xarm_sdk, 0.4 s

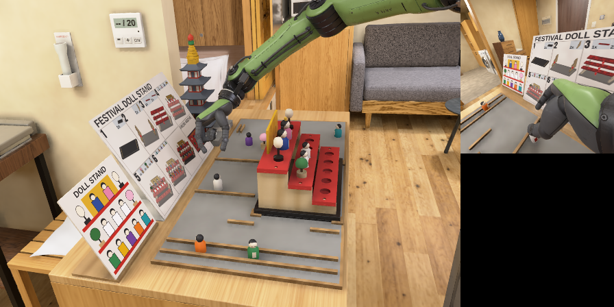R 335 -652 128, 40 51 -76, 77 -63 -2, 20, tips 15 22 124, 16 72 125, 6 44 74, -10 40 66. Base. Camera 972 92 592, -61 -65 -45, -70 71 -7
arm.set_servo_cartesian([334.8, -652.5, 127.7, -178.8, -40.4, 50.0])
arm.set_gripper_position(181)
arm.move_thumb(15.2, 22.4, 124.3)
arm.move_index(15.5, 71.7, 125.3)
arm.move_middle(6.5, 44.0, 73.9)
arm.move_ring(-9.7, 39.9, 65.5)
base.move(0.0, 0.0, 0.0)

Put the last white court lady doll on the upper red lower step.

arm.set_servo_cartesian([334.6, -653.0, 79.8, -178.9, -40.5, 50.0])
arm.set_gripper_position(179)
arm.move_thumb(15.3, 22.2, 124.3)
arm.move_index(15.5, 71.7, 125.2)
arm.move_middle(6.4, 44.0, 73.3)
arm.move_ring(-9.8, 39.9, 65.6)
